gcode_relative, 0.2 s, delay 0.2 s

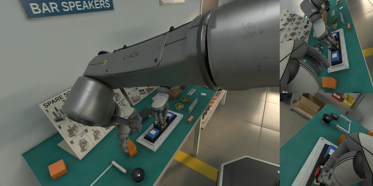R 583 200 52, -9 6 -99, 17 98 4, 0, tips 18 45 135, 18 57 136, 6 47 73, -11 45 66. L 566 486 218, 0 0 -100, -21 98 0, 66, tips 12 -10 134, 26 -92 135, 7 -92 135, -11 -44 71. Base. Camera 347 744 565, 48 -73 -49, -86 -49 -11

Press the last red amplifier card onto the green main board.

T2 G91 G1 X0.0 Y0.0 Z0.0 A0.0 B0.0 C0.0 S66.4
